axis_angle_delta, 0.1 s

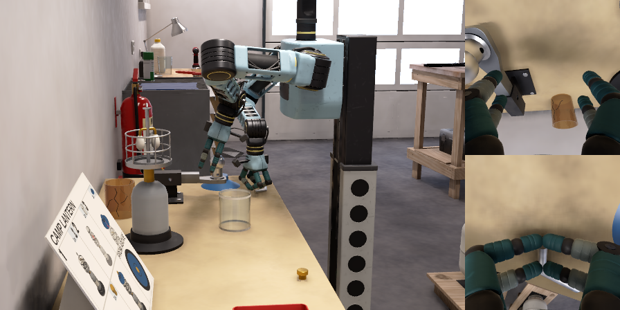R 199 -115 8, 0 -1 -100, 53 -85 0, 0, tips 19 -7 109, 19 7 109, -19 8 108, -19 -8 108. L 358 42 151, 34 -3 -94, 10 99 0, 99, tips 19 58 131, 19 -57 131, -19 -57 132, -19 57 131. Base. Camera 369 1998 614, -4 -97 -22, -100 4 0

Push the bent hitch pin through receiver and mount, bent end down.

right position: -1.0 -0.9 0.8; rotation: 0.00 0.01 1.00 9.0; gripper: 2.7; thumb: 0.0 -1.6 0.1; index: 0.0 1.7 0.1; middle: 0.0 1.6 0.2; ring: 0.0 -1.6 0.2
left position: 0.0 0.0 0.0; gripper: 9.9; thumb: 0.0 -0.1 0.0; index: 0.0 0.1 0.0; middle: 0.0 0.0 0.0; ring: 0.0 0.0 0.0
base: 0.0 0.0 0.0
